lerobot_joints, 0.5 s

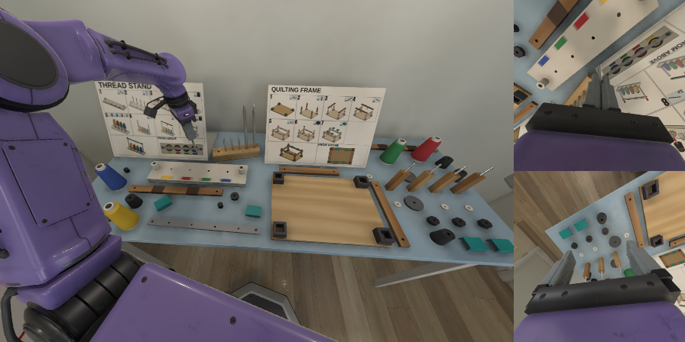R joints 150 60 45 78 65 132 141, 491 -462 1061, 0 0 -100, 0 100 0, 94. L joints 155 17 -11 88 10 -75 -25, 519 411 951, 0 0 -100, 55 84 0, 6. Torso joints 630. Base. Camera 123 25 1342, 61 21 -76, 32 -95 0
{"right_j1.pos": 149.5, "right_j2.pos": 60.4, "right_j3.pos": 44.8, "right_j4.pos": 77.9, "right_j5.pos": 64.7, "right_j6.pos": 132.3, "right_j7.pos": 140.9, "right_grip.pos": 100, "left_j1.pos": 154.6, "left_j2.pos": 17.1, "left_j3.pos": -11.3, "left_j4.pos": 88.0, "left_j5.pos": 9.9, "left_j6.pos": -75.0, "left_j7.pos": -25.0, "left_grip.pos": 6, "t1.pos": 630.0, "forward.pos": 0.0, "left.pos": 0.0, "turn_left.pos": 0.0}

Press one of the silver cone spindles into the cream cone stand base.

{"right_j1.pos": 149.4, "right_j2.pos": 60.4, "right_j3.pos": 44.8, "right_j4.pos": 77.8, "right_j5.pos": 64.8, "right_j6.pos": 132.2, "right_j7.pos": 140.9, "right_grip.pos": 100, "left_j1.pos": 164.7, "left_j2.pos": 23.6, "left_j3.pos": -23.0, "left_j4.pos": 98.0, "left_j5.pos": 1.9, "left_j6.pos": -69.7, "left_j7.pos": -34.3, "left_grip.pos": 0, "t1.pos": 630.0, "forward.pos": 0.0, "left.pos": 0.0, "turn_left.pos": 0.0}
